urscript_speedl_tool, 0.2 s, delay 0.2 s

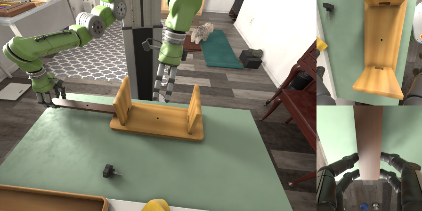R -461 521 480, 2 100 -1, -13 -1 -99, 33, tips 19 -24 146, 18 25 146, -18 25 146, -18 -24 146. L 31 336 398, -14 97 -18, 13 20 97, 126, tips 18 93 134, 18 -93 134, -18 -93 134, -18 93 134. Base. Camera 572, 3 74 67, 100 -4 0

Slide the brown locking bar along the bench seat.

speedl(in_tool([0.042, -0.002, 0.004, 0.00, 0.00, 0.00]), a=5) # right
rq_move(218) # right
set_thumb([0.000, 0.000, 0.000]) # right
set_index([0.000, 0.000, 0.000]) # right
set_middle([0.000, 0.000, 0.000]) # right
set_ring([0.000, 0.000, 0.000]) # right
speedl(in_tool([0.000, 0.000, 0.000, 0.00, 0.00, 0.00]), a=5) # left
rq_move(0) # left
set_thumb([0.000, 0.000, 0.000]) # left
set_index([0.000, 0.000, 0.000]) # left
set_middle([0.000, 0.000, 0.000]) # left
set_ring([0.000, 0.000, 0.000]) # left
set_base([0.000, 0.000, 0.00])
